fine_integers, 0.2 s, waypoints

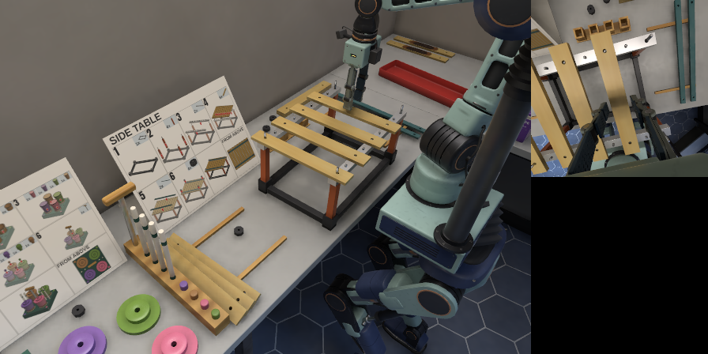R 339 -51 236, 1 0 -100, 6 -100 0, 49. Base. Camera -172 908 880, 49 -55 -67, -75 -67 0
33933,-5119,23604,31382,908,160,4918,0,0,0

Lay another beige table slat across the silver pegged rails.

36036,-6726,26204,31236,3233,162,5219,-65,-14,1
